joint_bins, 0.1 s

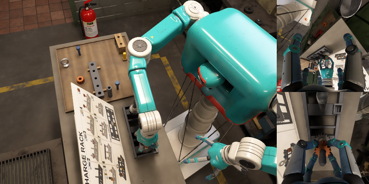R joints 91 11 -78 65 -90 84 134, 472 49 83, 0 0 -100, -46 89 0, 30, tips 0 -22 122, 22 0 122, 0 22 123, -22 0 122. L joints 123 88 -119 137 -74 45 134, 351 231 189, 18 -36 -92, 33 90 -28, 126, tips 0 73 123, 73 0 123, 0 -73 123, -73 0 123. Torso joints 453. Camera 699 290 1005, -31 -43 -85, -85 53 3

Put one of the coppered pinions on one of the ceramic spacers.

127 128 127 128 127 127 128 32 128 128 128 128 128 128 128 128 128 128 128 128 128 128 128 128 128 128 128 255 128 128 128 128 128 128 128 128 128 128 128 128 128
